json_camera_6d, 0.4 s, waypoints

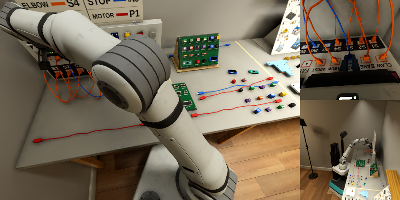R -359 -189 542, -9 5 99, -98 16 -10, 11. Base. Head 21 56. Camera 498, 0 -56 -83
{"arm": {"position": [-0.359, -0.189, 0.542], "rotation": [0.160, 0.987, -0.037, -0.983, 0.155, -0.098], "gripper": 0.011}, "base": [0.000, 0.000, 0.000], "head": [0.365, 0.976]}

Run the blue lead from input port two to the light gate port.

{"arm": {"position": [-0.361, -0.200, 0.548], "rotation": [0.159, 0.987, -0.030, -0.983, 0.155, -0.098], "gripper": 0.000}, "base": [0.000, 0.000, 0.000], "head": [0.364, 0.976]}
